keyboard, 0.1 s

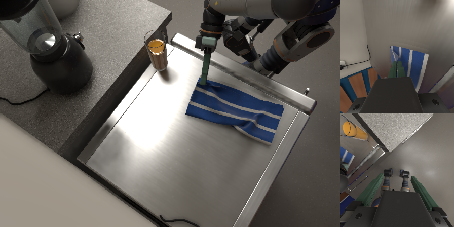R -19 684 840, 0 100 0, -19 0 98, 80. L 30 872 491, -18 70 -69, 16 71 68, 2. Camera 941, -8 91 40, 100 9 0

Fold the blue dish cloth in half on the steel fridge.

L> d1 f10 w10 k2 e3 j1 x2
